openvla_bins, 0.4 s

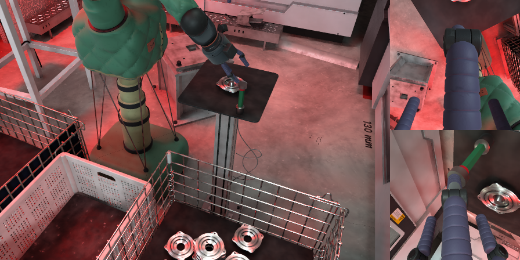R 138 -194 1160, 58 46 67, -76 60 24, 61. L 82 -471 1252, 0 73 68, -39 62 -68, 102. Camera 1696, 0 -74 -68

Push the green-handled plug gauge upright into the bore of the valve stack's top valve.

135 153 136 128 128 128 153 128 128 128 128 128 128 255
